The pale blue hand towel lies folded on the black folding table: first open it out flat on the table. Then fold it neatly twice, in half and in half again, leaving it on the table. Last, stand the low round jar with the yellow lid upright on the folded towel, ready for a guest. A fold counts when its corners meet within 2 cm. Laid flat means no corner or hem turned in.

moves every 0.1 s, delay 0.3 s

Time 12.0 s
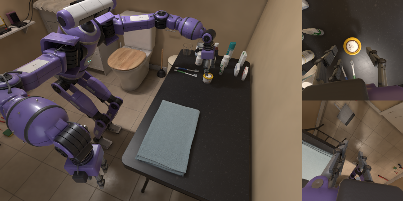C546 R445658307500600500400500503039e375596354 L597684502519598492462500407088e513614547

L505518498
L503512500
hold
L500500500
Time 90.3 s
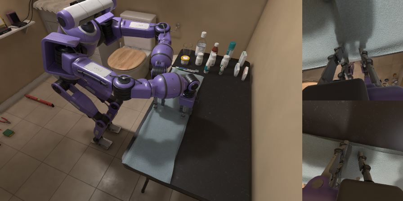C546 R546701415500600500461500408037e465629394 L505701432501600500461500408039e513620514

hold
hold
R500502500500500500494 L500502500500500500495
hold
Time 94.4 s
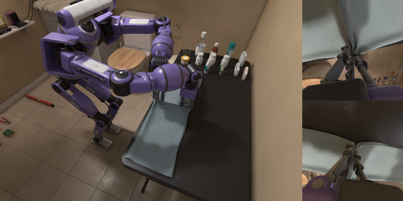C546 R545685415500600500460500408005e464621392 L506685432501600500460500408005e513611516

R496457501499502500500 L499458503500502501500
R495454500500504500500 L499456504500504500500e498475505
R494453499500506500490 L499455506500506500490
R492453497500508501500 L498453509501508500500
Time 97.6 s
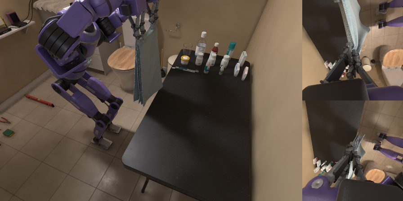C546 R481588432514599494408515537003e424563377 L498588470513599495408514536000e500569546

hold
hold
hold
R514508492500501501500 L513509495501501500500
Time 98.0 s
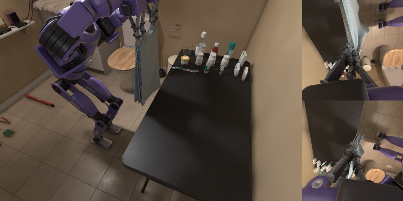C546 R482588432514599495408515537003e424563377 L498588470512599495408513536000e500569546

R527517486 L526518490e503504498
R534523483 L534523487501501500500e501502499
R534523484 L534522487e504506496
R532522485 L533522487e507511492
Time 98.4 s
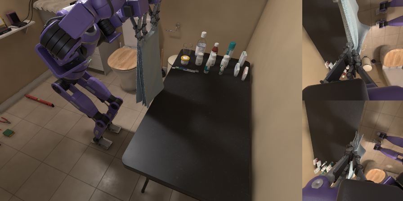C546 R485590430513599495408514537003e425564377 L501590469512599495408513537000e500570545

R533523484 L534523487e508512491
R534526484 L536526487e508513490
R535527484 L536528486e508514489
R534530484 L535530487e508515489
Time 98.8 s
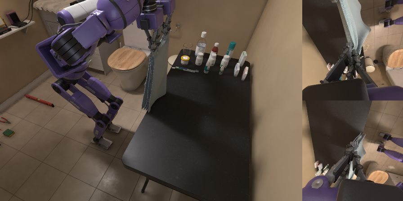C546 R500600424512599495408513537003e431569377 L516600463512599495408513538000e502573543

R533532484 L535531487e508516488
R533534484 L535533487e507516488
R533535484 L534535487500500498500
R532535484 L534536488
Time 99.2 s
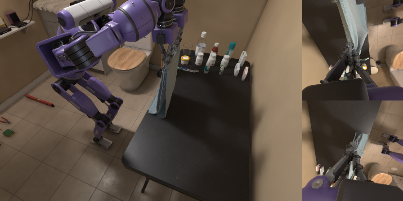C546 R515612418512599495408513537003e438575378 L531612457511599495408512538000e506579538

R531536484 L533536488500500498500
R531537485498500498500 L533536488500500497500
R531537485 L532537488
R530537485499501498500 L532538489500500497500
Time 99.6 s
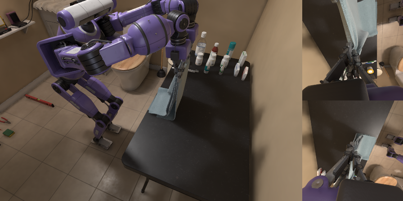C546 R530627412512599495408513537003e446583380 L545627451512599495408513538000e509586531

R530537485499501497500 L532538489499500497500
R530537485498500497500 L532537489499500497500
R530537485497500497500 L532537489499500496500
R530538484497501494500e512518510 L532538489499500494500
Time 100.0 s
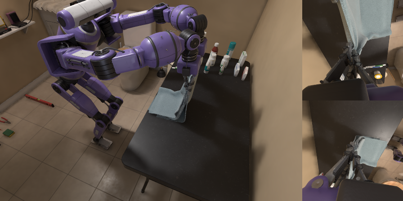C546 R543643406514599495409515537003e454591384 L559643445514599494409516538000e511595523

R530538484496501492500 L532538489498500491500
R530537484494500488500 L532537488496500487500
R530537485493500485500 L532537489494500485500
R529535485493500484500 L531536490493500483500
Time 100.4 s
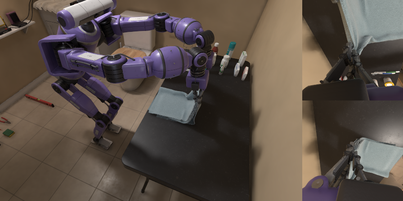C546 R557659401520598492410522537003e461600390 L573659439519598492410521537000e512604514

R527534486492500483500 L529534491493500482500e502519510
R524532487492500482500 L527531492493500481500e502518509
R521529487492500482500 L525528493493499481500e501519507
R518525488492500483500 L522526495494499482500
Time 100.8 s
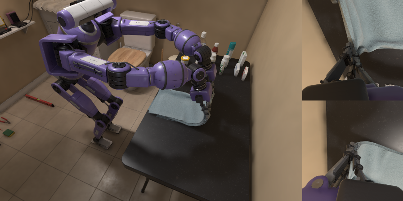C546 R570675395540590484416543534002e463609390 L586675434540590483417543534000e513614513

R516523490493500483500 L519524496494500483500
R514522490493501483500 L517522497494500483500
R513521491492501484500 L516520497494500483500
R512519491492500484500 L514519497494500482500
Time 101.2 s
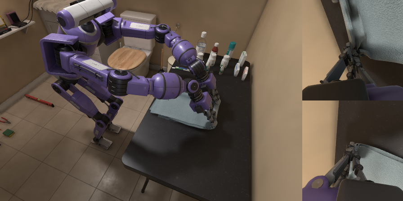C546 R580686391561575475431566528002e462618389 L595686430561575475431566528000e513622515

R510518492493500484500 L513518498494500483500
R505512494495500487500 L509512500495500487500
R502506495496500492500 L505506502497500492500
R500506500497500495500e503502504 L503503502498500494500
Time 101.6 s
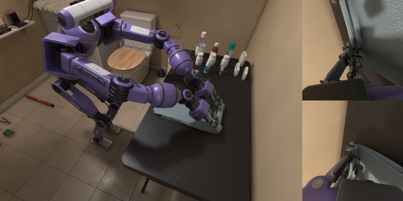C546 R586695389577555468449583521002e462628390 L601694427577555468449584521000e512633515

R500509505498500496500e512485513 L503505503499499495500
R501506499498501496500e518470522 L503506502499499495500
R500506496498501497500e521467530 L503504501498500495500
R498508497498501498500e522473537 L502505501498500495500
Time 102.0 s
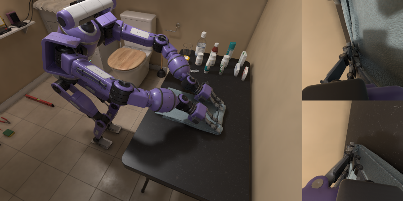C546 R587698389583544467459590517002e462634390 L603696427583544466459590517000e511640516

R500501494498502497516e520478540 L502504501499500495518
R503492491498502498500e511483526 L504499501
R504488493499501500530 L505494501500500499532
R502488495 L505491501
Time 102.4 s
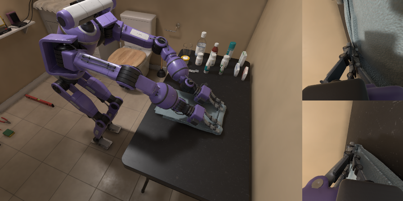C546 R587700389586538466465593514002e470622403 L603697427585538464465593514000e510644516

R502489496500501500538e498495495 L504490501500499499540
R502492500e498498494 L503491500500499499531
R502494499e498498496 L502493498
R501495500e499499496 L501495499
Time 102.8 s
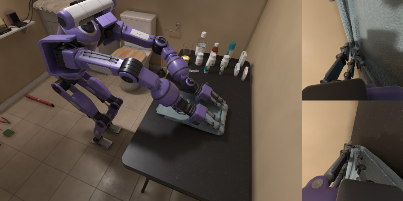C546 R589694387586536465466593513024e473616408 L605694427586536464466593514017e510643516

R501495500e498499495 L501495499
R506494499e498503496 L506494498
R511491496e499506497 L511491495
R508494496e499505498 L509493496
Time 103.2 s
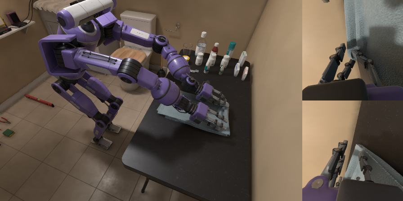C546 R589692386586536465466593514043e472615406 L606691426586536465467593514036e510641516

R503498498
hold
hold
hold
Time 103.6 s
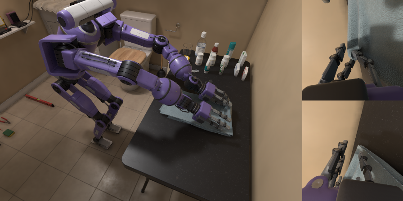C546 R593689385586536465466593514043e471617405 L609688425586536465467593514036e510640513

hold
hold
R500500501
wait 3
R494478502e494482486 L495478502
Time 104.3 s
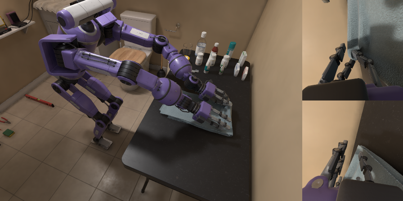C546 R593689385586536465466593514043e471617405 L609688425586536465467593514036e510640513

R487458504500500501500e483465471 L488458505501501500500
R473456508501500504500e478460466 L475457513502501504500
R460471513504500508500e473463465 L463472519503500508500e507465537
R457482513506500513500e472463473 L461483522505500512500
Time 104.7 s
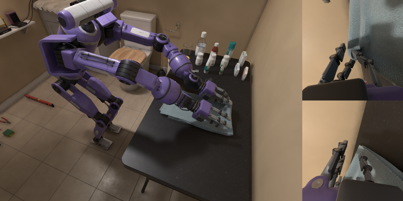C546 R591683386586536464466593514043e470614403 L608683426586536465467593514036e511638515

R458488511507500516500e475465480 L462489523507500516500
R460491510507500517500e479469487 L465491523508500518500
R462495508507500518500e480475489 L467495522508500518500
R464496507507500518500e482480490 L470496521508500518500
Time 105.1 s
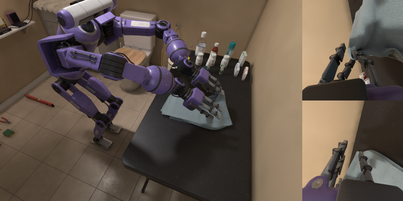C546 R574671391580550467453586519043e459597388 L592671434580549467454587519036e514623530

R465498507507500518500 L470498520508500518500
R465498506508500518500 L470497520507500518500
R465499507508500518500 L471498520507501518500
R466499506507500518500 L472498520508501518500
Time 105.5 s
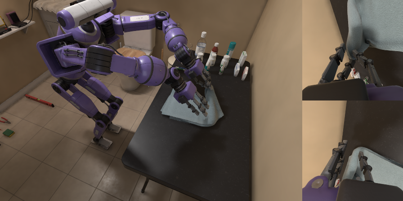C546 R557668394564572473433569527043e450586383 L578669444565572474434570527036e514611539

R467499506507500518500 L472499520508500518500
R467500506508500518500 L472498519508500517500
R467500507508500518500 L472499520508500517500
R467500506507500517500e496499497 L473500520508500518500e499494501
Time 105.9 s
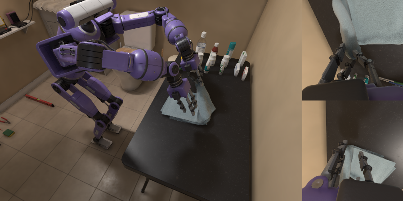C546 R542668397543588481418547533043e444580380 L565668453543588482418547534036e512606543

R467500506507500517500e497499498 L473500520507500518500e499494500
R467500505507500518500e500502499 L473499519507500518500
R469500505507500517500e500504498 L475499518507500517500
R481500503505500511500e501503499 L485499511505500511500
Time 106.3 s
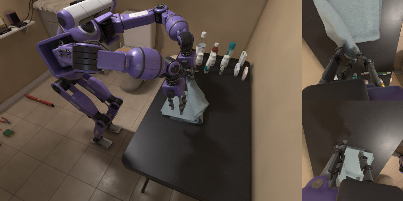C546 R528667399519598492409521537043e441580377 L553668462519598492410521537036e512604545

hold
R499500501
L499500500
L499500500
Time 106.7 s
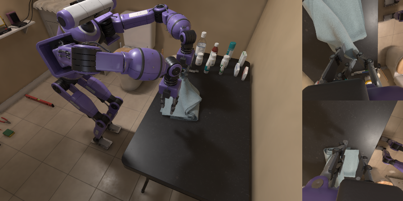C546 R518667401500600500407500538043e440581376 L545667468500600500407501538036e512603546

hold
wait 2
L516501491
L531502481
L536504476500500499500
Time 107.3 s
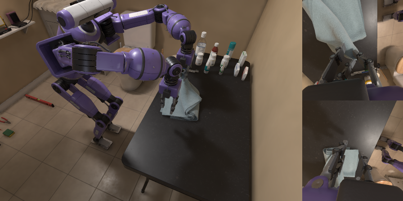C546 R518667401500600500407500538043e441581377 L545667468500600500407500538036e512603545

L536504476499500497500
L536504476498500495500e501506464
L535505476498500494500e498505466
L534507477497501492500e497505472
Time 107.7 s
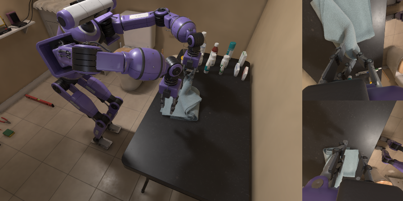C546 R518667401500600500407500538043e441581377 L556668461500600500407500538036e513606534

L533509478496500489500
L531510480494500485500
L528512481493501483500
L526511483493500483500
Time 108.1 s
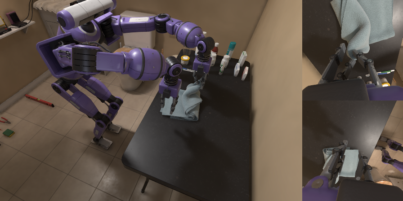C546 R518667401500600500407500538043e441581377 L571671451507600497408508538036e513608518

L524512483493500483500
L523512484493500482500
L522511485493500483500
L522512486493500483500e500507503
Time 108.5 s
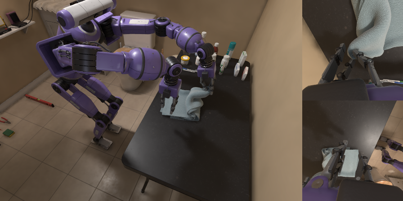C546 R518667401500600500407500538043e441581377 L583676443529595488412531536036e513612516

L522513486493501483500
L520513486493501483500
L518513487492500483500
L517514489492501483500
